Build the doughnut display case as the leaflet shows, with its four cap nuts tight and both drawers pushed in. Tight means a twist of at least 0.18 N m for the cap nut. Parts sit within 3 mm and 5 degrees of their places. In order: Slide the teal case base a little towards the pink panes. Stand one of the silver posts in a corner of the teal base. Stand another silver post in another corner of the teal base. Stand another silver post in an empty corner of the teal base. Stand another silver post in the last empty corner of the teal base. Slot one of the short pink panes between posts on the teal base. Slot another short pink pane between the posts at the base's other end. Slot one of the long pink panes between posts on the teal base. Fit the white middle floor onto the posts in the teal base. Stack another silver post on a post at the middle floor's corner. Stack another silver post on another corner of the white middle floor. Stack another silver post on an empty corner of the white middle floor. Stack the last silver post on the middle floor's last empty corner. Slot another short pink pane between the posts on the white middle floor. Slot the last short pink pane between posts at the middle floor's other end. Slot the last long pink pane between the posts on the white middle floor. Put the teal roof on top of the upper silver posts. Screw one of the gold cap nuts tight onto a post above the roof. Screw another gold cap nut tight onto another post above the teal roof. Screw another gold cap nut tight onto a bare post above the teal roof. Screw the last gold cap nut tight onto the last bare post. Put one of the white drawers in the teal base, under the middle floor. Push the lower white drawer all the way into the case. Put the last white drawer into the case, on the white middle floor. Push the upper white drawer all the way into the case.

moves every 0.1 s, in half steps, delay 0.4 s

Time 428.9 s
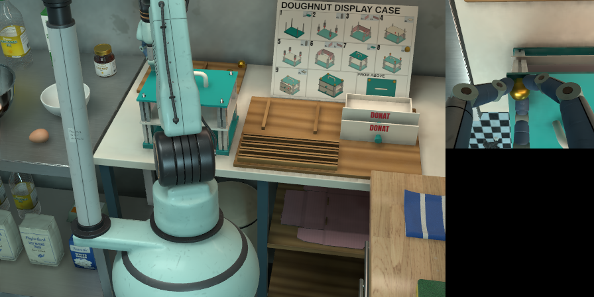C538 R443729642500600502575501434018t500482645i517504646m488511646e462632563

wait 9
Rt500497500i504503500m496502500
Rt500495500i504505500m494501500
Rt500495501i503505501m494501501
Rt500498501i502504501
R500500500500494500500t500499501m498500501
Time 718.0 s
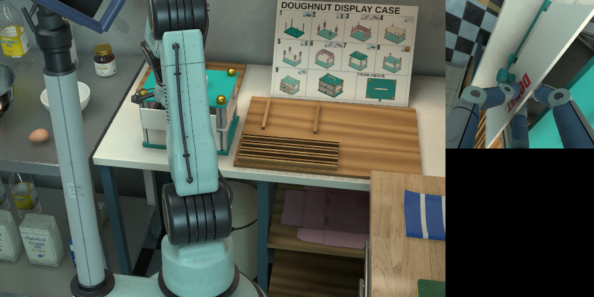C538 R460740591507596529520471594000t500494643i503503644m497503645e473624509

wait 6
R500498500
hold
hold
R500500500
R500502500t500523483i470481469m531481467
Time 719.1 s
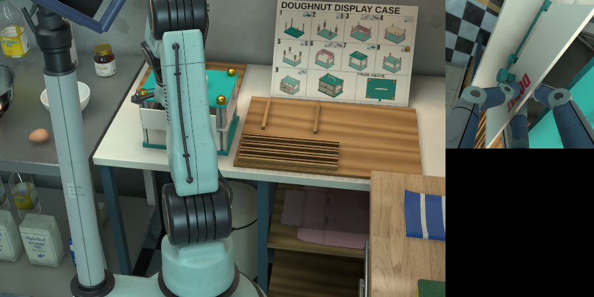C538 R460740591507596529520470593000t500494643i503503644m497503645e473624509

Rt500514492i480487483m521487482
Rt500501500i498497497m503497496
Rt500494503i507503502m493503501
Rt500489504i512506503m490506502
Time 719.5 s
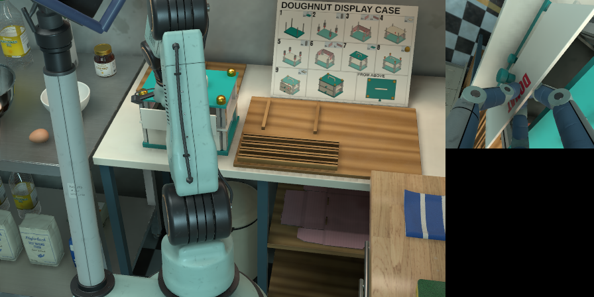C538 R460740591507596529520471594000t500494643i503503644m497503645e473624509

Rt500488504i509505503
R500498500t500493501i507503501m493503501
Rt500498500i502501500m497501500
R500498498t500495500i504502500m496502500
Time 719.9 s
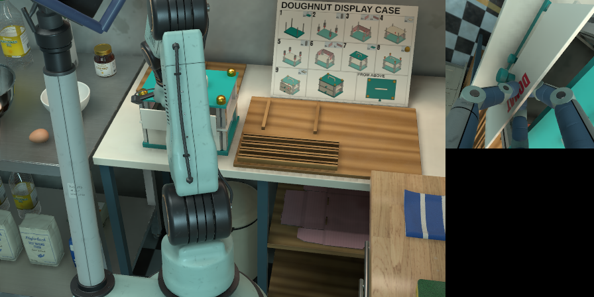C538 R460740591507596529520470593005t500488646i509506646m492505646e473624509

R500498498
Rt500494500
R500498500
hold
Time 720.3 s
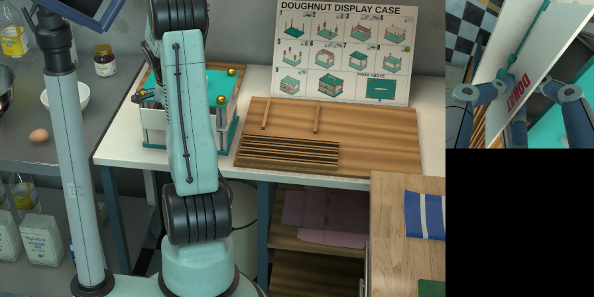C538 R460739591507596529520470593018t500483646i515509647m485509646e474624508

hold
Rt500500501
hold
hold
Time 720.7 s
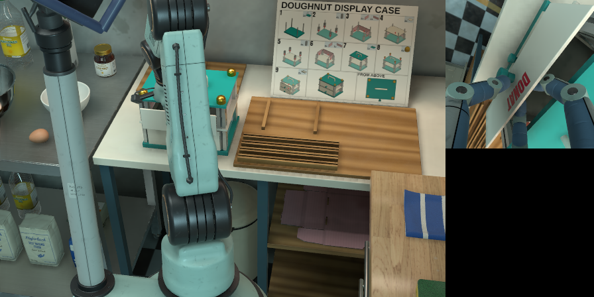C538 R460739591507596529520470593025t500478646i517510647m483510647e474624508

Rt500501501
Rt500501500
R500498500m499500500
R500492502
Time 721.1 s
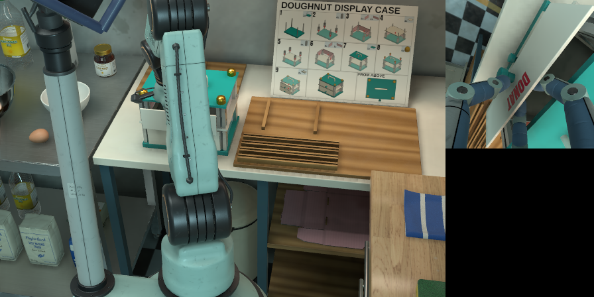C538 R460739591507596529520470593025t500478647i517510647m483510647e474624508

R500482502
R500472502
R498468500502500500500t500501500
R500472494
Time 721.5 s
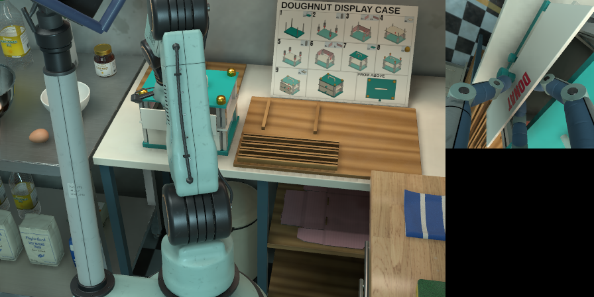C538 R460738591507596529520471593025t500479647i517510647m482510647e474624508

R499478486502498500500t500502499i498499499m502499499
R496488476t500505498i493496497m507497497
R494496470t500505500i496497500m504498500
R494500468i497498501m503499501
